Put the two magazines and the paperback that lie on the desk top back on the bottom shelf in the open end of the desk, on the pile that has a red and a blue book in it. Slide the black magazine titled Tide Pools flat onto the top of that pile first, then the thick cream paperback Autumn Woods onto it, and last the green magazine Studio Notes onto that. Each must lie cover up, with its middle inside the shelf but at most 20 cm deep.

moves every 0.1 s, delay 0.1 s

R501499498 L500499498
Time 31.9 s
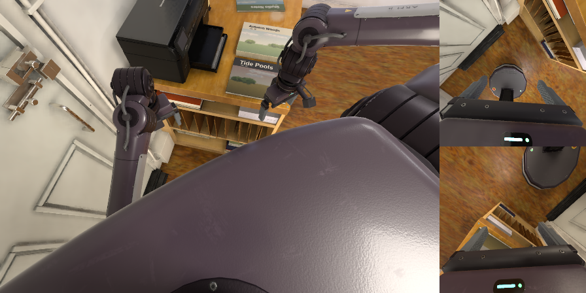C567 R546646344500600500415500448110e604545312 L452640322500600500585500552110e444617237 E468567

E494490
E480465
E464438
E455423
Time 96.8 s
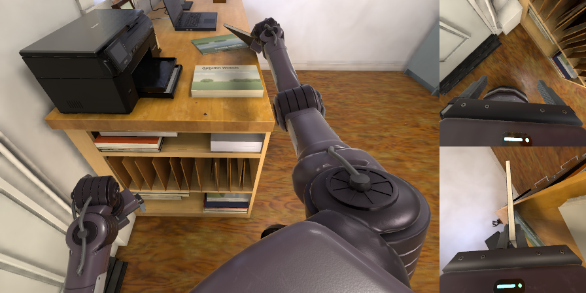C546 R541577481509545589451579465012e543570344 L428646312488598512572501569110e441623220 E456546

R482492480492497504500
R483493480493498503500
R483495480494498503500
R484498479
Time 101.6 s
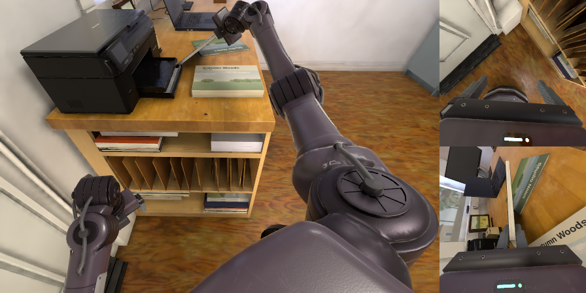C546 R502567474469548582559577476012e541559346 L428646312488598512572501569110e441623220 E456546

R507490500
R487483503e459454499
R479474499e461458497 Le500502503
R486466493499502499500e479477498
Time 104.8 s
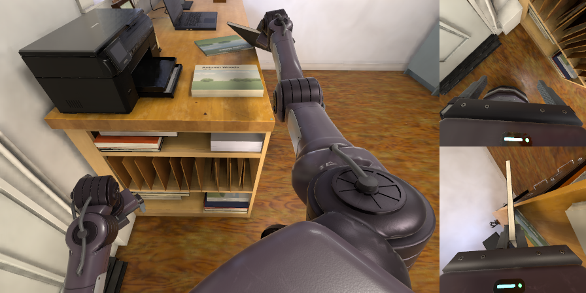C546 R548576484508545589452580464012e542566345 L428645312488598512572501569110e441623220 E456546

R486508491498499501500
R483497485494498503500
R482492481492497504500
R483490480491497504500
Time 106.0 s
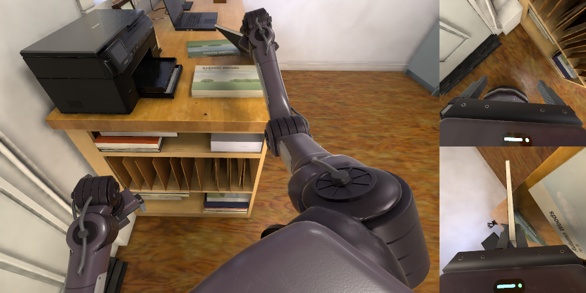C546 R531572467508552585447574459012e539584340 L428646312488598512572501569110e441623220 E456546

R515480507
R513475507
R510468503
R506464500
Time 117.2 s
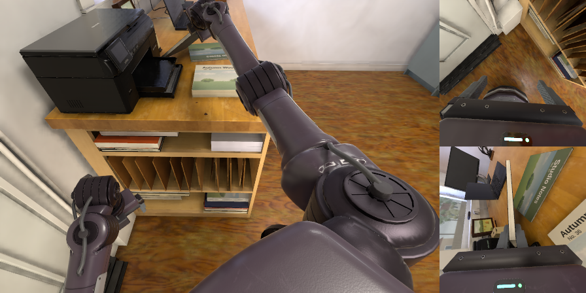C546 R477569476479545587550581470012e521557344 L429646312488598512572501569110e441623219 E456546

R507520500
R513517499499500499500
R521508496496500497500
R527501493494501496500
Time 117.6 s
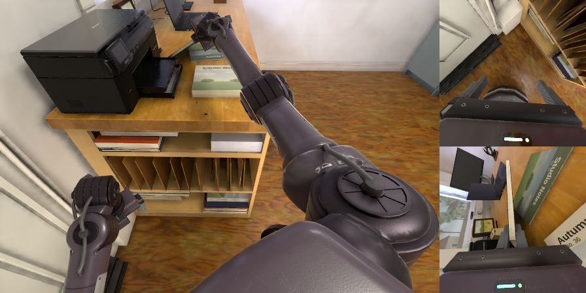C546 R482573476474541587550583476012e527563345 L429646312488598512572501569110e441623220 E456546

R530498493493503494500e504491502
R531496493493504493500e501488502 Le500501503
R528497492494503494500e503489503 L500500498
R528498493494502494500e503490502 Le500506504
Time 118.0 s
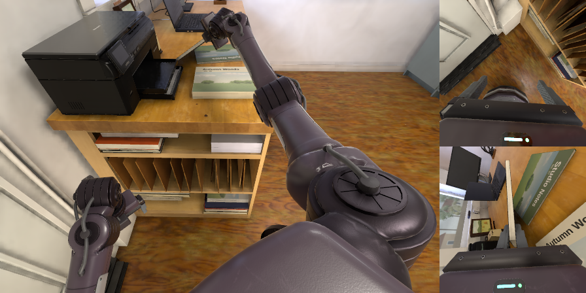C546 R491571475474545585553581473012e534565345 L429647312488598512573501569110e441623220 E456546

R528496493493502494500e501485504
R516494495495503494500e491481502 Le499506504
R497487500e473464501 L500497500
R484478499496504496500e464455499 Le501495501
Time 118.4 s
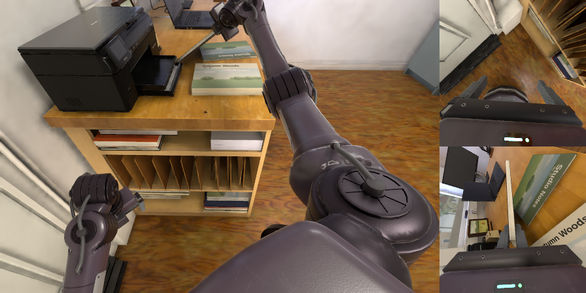C546 R495564475476550583556577470012e532555346 L428643312487598513573501569110e440623221 E456546

R485470495e473463497
R495468492500502502500e487478498 Le501494500
R509472494503504507500e504502501
R522481499505508512500e511516503 Le500493500
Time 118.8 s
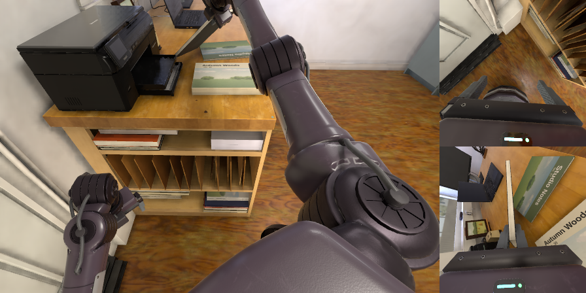C546 R494554474480554582554576463012e528544345 L428643312488598512572500569110e441623220 E456546

R529495501503510513500e514522503
R531497502503511514500e512518502 Le501493500
R531500501502511514500e511518501 L500500498
R532497501503511514500e510512500 Le501493500
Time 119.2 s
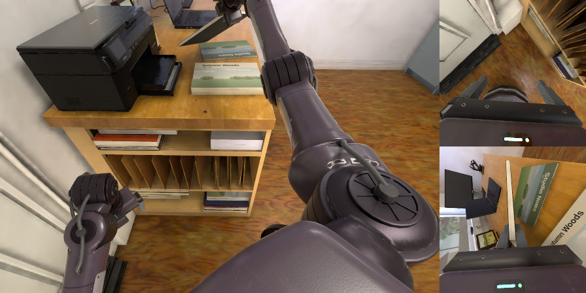C546 R507554475484552584531583455012e535552346 L428643312487598512572501569110e441622220 E456546

R533501501503512513500e509513500
R532499502503512514500e508508499 Le501493500
R532502501502511514500e506508499
R532498501503511514500e506504499 Le500493500
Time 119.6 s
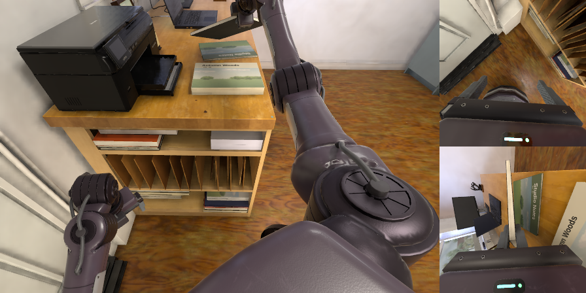C546 R521559477489550586506587450012e540560345 L428646311488598512572501569110e441623219 E456546

R533502500502511513500e506504500
R533502501502511513500e504502500 Le500503504
R531499501503511513500e504499500
R532501501503512513500e504499500 Le500505504
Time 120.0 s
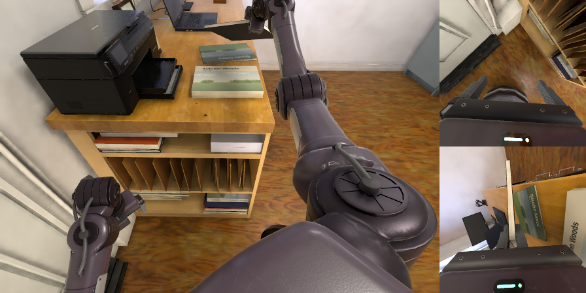C546 R536562478495550587480584450012e544562345 L428647311488599512572501569110e441623219 E456546

R532498501503512513500e503494501
R533501500502511513500e502494501 Le499505504
R531499500503511514500e502488501
R524501499503509510500e501491501 Le499505504
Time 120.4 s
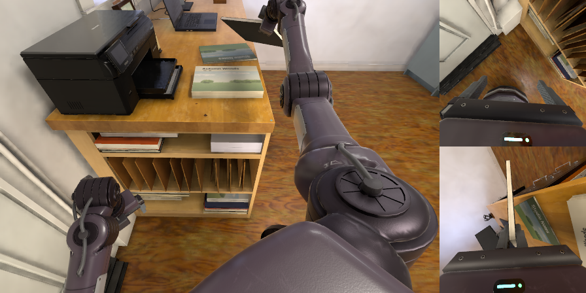C546 R550564480501551586455577455012e546559345 L428647311488598512572501569110e441623219 E456546

R511496498504504504500e499493501
Re497499501 Le500505504
R498493497 Le499505505
hold
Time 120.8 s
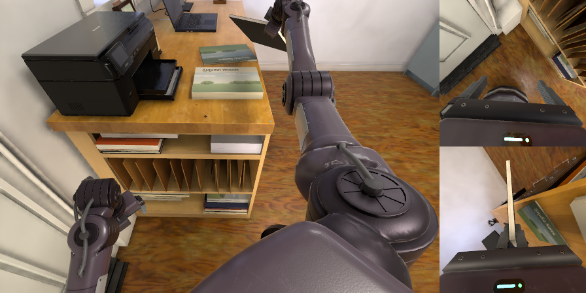C546 R553564480502550586451576457012e546559345 L428647311488598512572501569110e441623219 E456546

R500495498
hold
R498500498503501501500
R495510499501502501500
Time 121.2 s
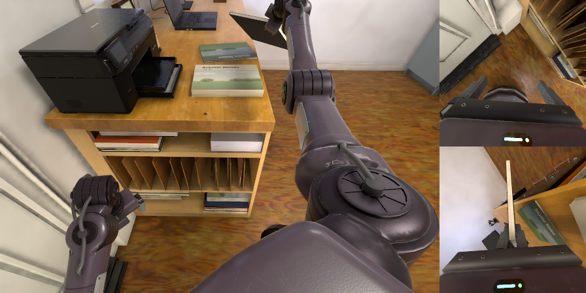C546 R553563480503550586450576457012e546559345 L428645311488598512572501569110e441623220 E456546

R492516499500502500500
R490516498
R490514497
R490514496
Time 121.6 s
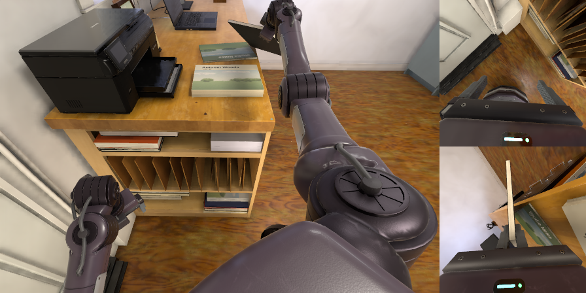C546 R549571481505551586449575458012e544563345 L428645311488598512572501569110e441623220 E456546

R488513492
R485507485498499500500
R482503479
R483501476
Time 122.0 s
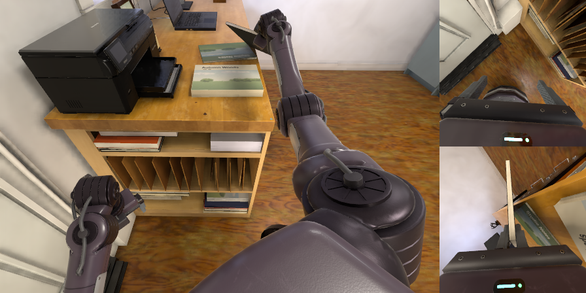C546 R543574475508548588449577462012e546575342 L428645312488598512572501569110e441623220 E456546

R486501476
R488502476
R488502476496498501500
R487501476
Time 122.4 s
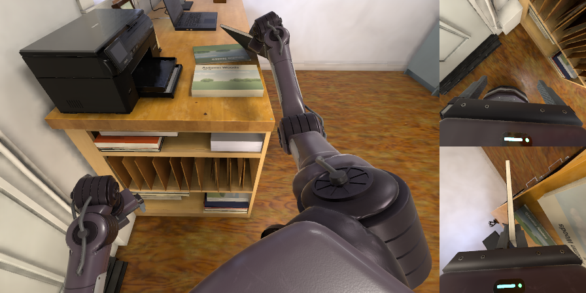C546 R538574466507548588448577462012e548585338 L428645312488598512572501569110e441623220 E456546

R487501476
R488502476
R495498484
R505490497
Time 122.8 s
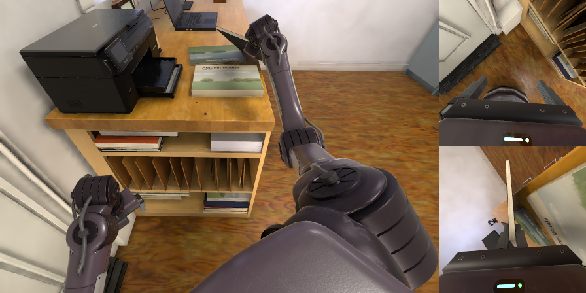C546 R535574459506549587449576461012e549592334 L428645312488598512572501569110e441623220 E456546

R512482505
R514478507
R512473505
R508466501
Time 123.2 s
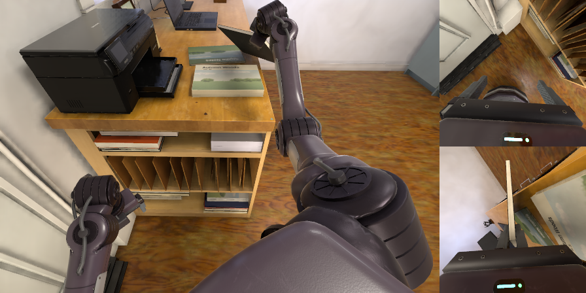C546 R540566462505555584449573455012e546583339 L428645312488598512572501569110e441623219 E456546

R503468498
R501481497 L499499497
hold
hold
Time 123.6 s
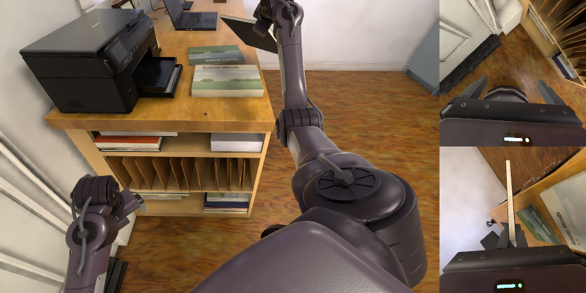C546 R540560462505554584449574456012e546579340 L428645311488598512572501569110e441623219 E456546

hold
L500499499
R497495498504500499500
R484494500504496495500
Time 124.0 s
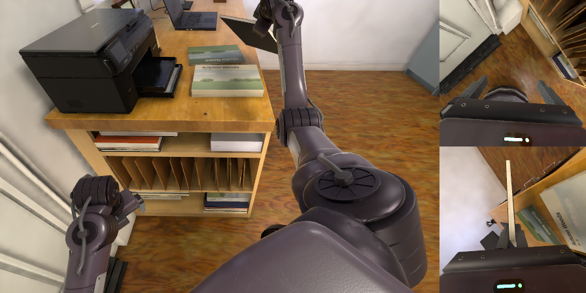C546 R540560462505553584449574456012e546579340 L428645311488598512572501569110e441623220 E456546

R469493501504491490500
R462493501504488487500
R462494501504488487500
R463493501505489488500
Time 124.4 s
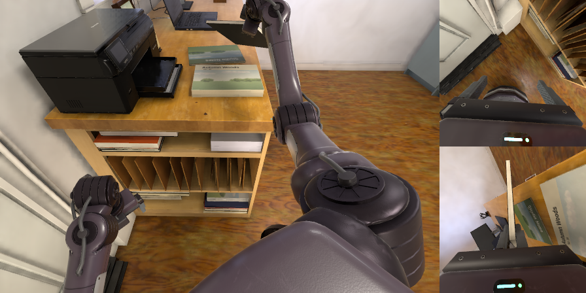C546 R525559464501553585471582450012e543576342 L428645311488598512572501569110e441623220 E456546

R462493501505489487500
R462493501504488487500
R463493501504488488500
R463493501505489488500
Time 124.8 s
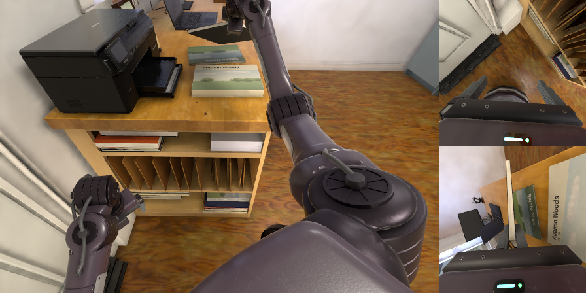C546 R508558465496551586498586448012e538571344 L428645311488598512572501569110e441623219 E456546

R463493501505489487500
R462492501504489488500
R462493500504489488500
R462493500505489488500
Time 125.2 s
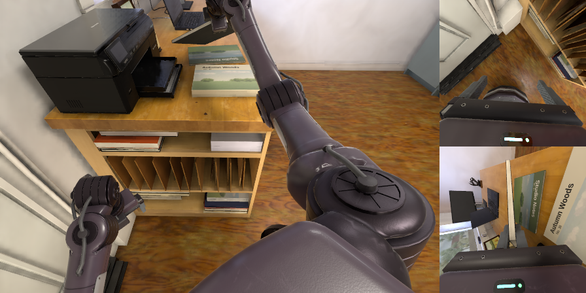C546 R492557467492552585524584451012e531564345 L428645311488598512572501569110e441623219 E456546

R463494501505488488500
R463494500504488488500
R466495500504490489500
R476502501504494493500
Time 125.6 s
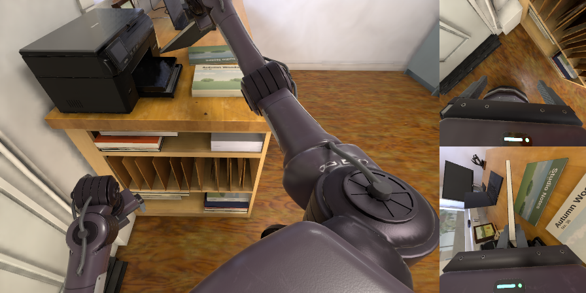C546 R474557469486552584550577460012e521554345 L429645311488598512572501569110e441623219 E456546

R489511502503497497500
R499518504
R503519504
R505518502
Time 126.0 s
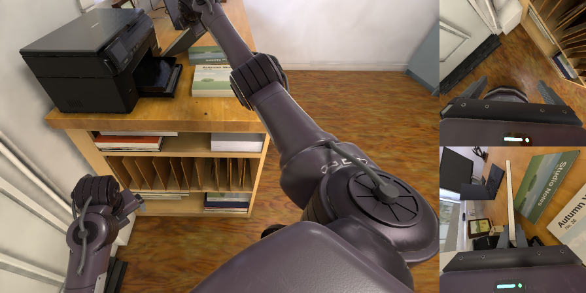C546 R473564471486551585551577462012e518553344 L429645311488598512572501569110e441623220 E456546

R509519500
R518514502499500499500
R526509504
R531506505
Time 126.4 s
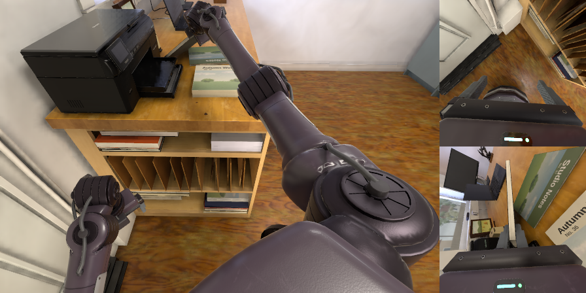C546 R478568474480547586551580468012e524559345 L429645312488598512572500569110e441623220 E456546

R533506504497504495500
R533505502
R533504500
R532503499496504495500
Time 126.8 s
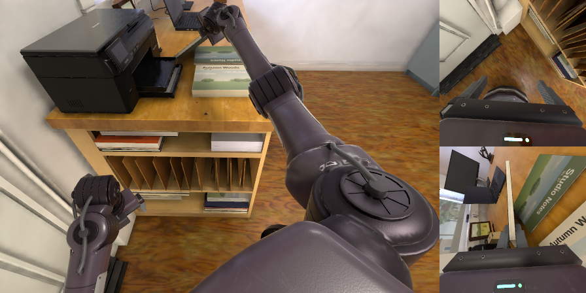C546 R490569477480546587552580469012e531559346 L429645312488598512573501569110e441623220 E456546

R533502498
R532502496495504495500
R532501495
R532501493495504495500
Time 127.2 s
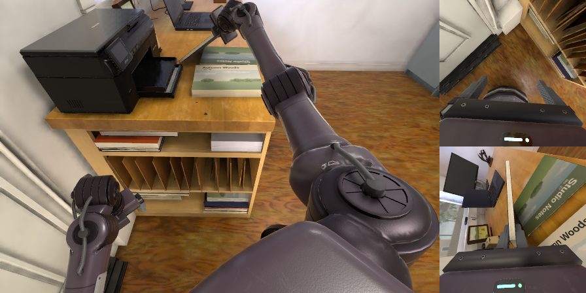C546 R501568477481547586554579469012e538560346 L429645312488598512572501569110e441623220 E456546

R529501493
R513496497
R495489502
R485483502e460459500
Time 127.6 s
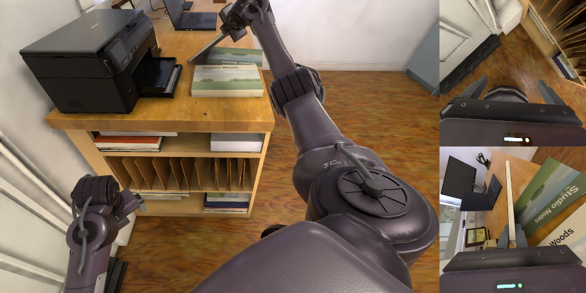C546 R506565477484550585555576466012e537557346 L428645312487598512572501569110e441623220 E456546

R484479500e465460497 Le500501503
R490471494e482479499
R495466490e495494500 Le501494500
R500475493e500503501
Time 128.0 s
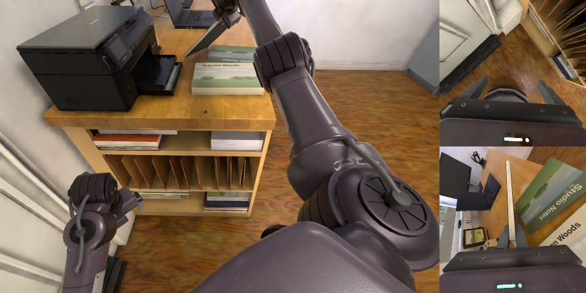C546 R502555476487555582557573461012e530543345 L428643311488599512572501569110e441622220 E456546

R500487497e498503501 L501498499e501493500
R499498498e497506501 Le501493500
Re498502502 Le501488499
Re498504502 Le502489498
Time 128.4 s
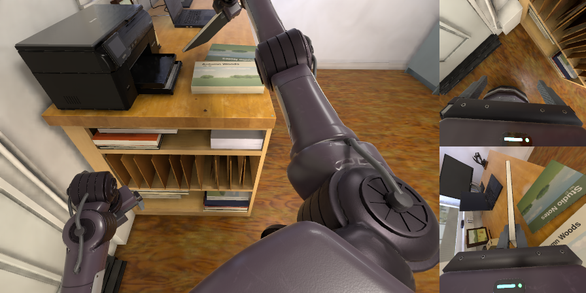C546 R502551476486554583556574462012e529541345 L428642311488598512572501569110e441622221 E456546

R500495497
hold
hold
R500492498e490481496 L500496499e500495502
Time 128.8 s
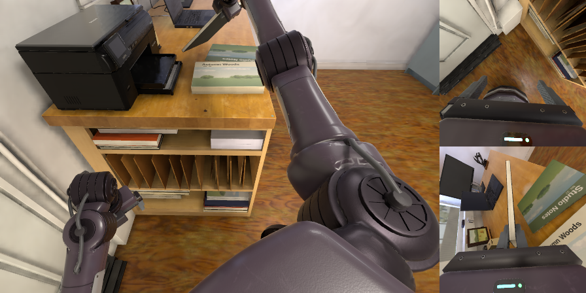C546 R501552476486554583556574462012e530542345 L428642311488598512572501569110e440622220 E456546

R500485498e490475496 L500489498e500489502
R501476496e495481499 L500482498e500483502
R500473497e495482500 L500477498e500480504
R500473498e495482500 L500477499e500479504
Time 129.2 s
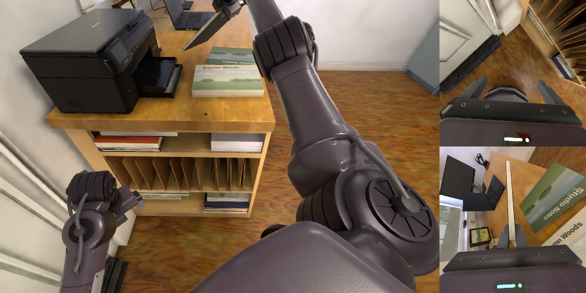C546 R502550475486553583556574462012e527536343 L428641311487598512572501569110e440622221 E456546

R500476498e496485501 L500479499e500480503
R500479498e497487501 L500482499e501481502
R500479498e498488501 L500483498e501481502
R500478497e497487501 L500482498e500481502
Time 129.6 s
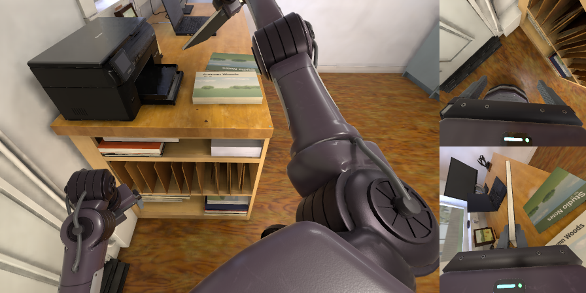C546 R502549476486554583556574462012e527535343 L428640311488598512572501569110e440622221 E456546

R500479497e498488501 L500483498e500481502
R500478497e497488501 L500482498e500481502
R500479498e497488501 L500482499e501481502
R500478498e497488501 L500481499e501480502
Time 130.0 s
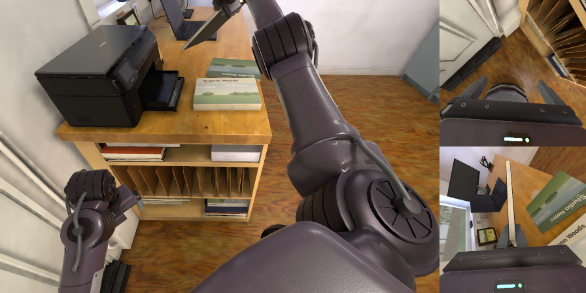C546 R502549476486553583556574462012e527535343 L428640311488598512572501569110e440622221 E456546

R500478497e497487501 L500481498e500480502
R500479497e498488501 L500483498e500481502
R500479497e497488501 L500482498e500481502
R500480497e498489501 L500483498e501481502
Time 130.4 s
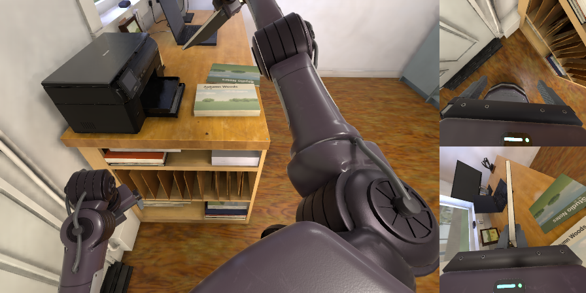C546 R502549476486554583556574462012e527535343 L428640311488598512572501569110e440622221 E456546

R500483497e500493503 L500488499e501481501
Re499500503 L501495499e501487500
Re497504502 Le500495501
Re498504501
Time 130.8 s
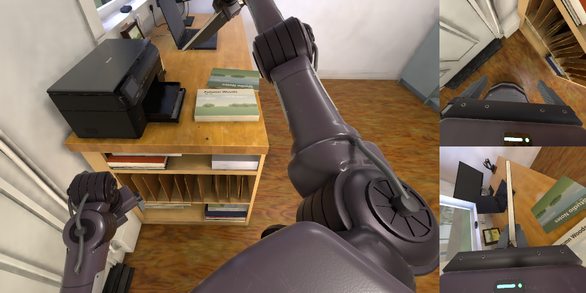C546 R502551476486554583556574462012e528537344 L429642311488598512572501569110e440622220 E456546

Le500497502
Re498503501
hold
hold
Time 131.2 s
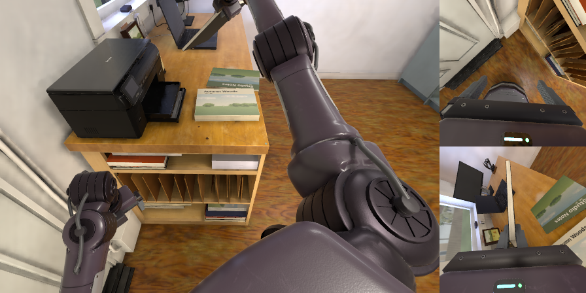C546 R502550475486554583556573462012e528536343 L429641311488598512572501569110e440622221 E456546

hold
Re496501500 L500499498
Re497504501
Re499507502
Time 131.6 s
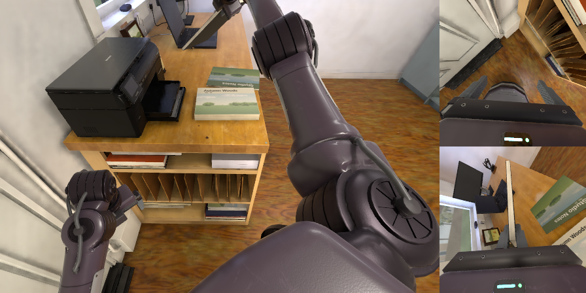C546 R502549475486554583556574462012e527535343 L429640311488598512572501569110e440622221 E456546

Re498507502 Le501496502
Re498505502 Le501495501
Re498504502 Le501495501
Re498504502 Le501495501
Re498504502 Le501495501
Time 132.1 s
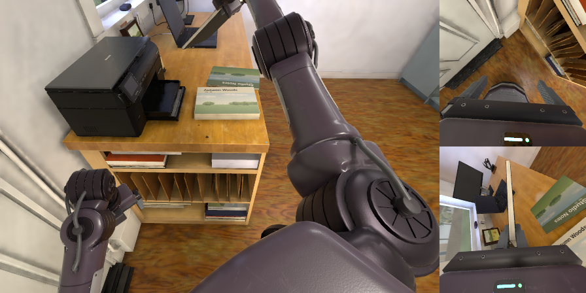C546 R502549475486553583556574462012e527535343 L429640311488598512572501569110e440622221 E456546

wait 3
Re497506502
Re497511502 Le500499503
R500496497503500502500e502520505 Le500495501
R503500493504500504500e516541510
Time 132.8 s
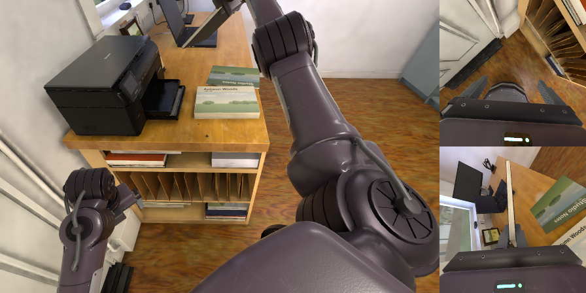C546 R502548475486554583556574462012e528537344 L429638311488598512572501569110e440621221 E456546

R508509488506501505500e524551508 Le501497502
R508513485505501505500e525547504
R506509484505501505500e520535500 Le501494501
R506512483505501505500e519533496
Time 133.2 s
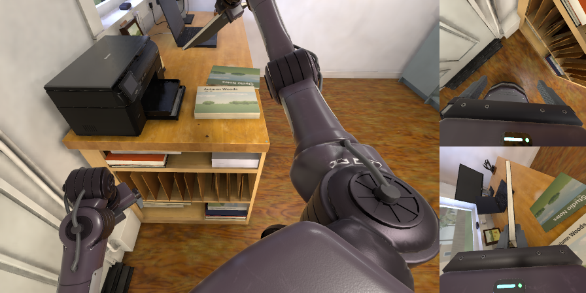C546 R504553471484551585551578463012e539556345 L428638311488598512572501569110e440622222 E456546

R508515479507501507500e527536493 L499498498e501493501
R514525474507502509500e536544489
R516530472506503510500e539541484
R514525471507502510500e541530480
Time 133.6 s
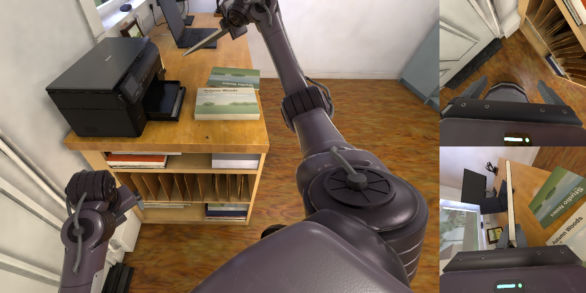C546 R508563463481544588542584466012e555575340 L428639311488598512572501569110e440622221 E456546

R513524469507501510500e542524476
R512522469506500509500e539517475
R511520469505500508500e530519475
R510520466505499508500e518531471
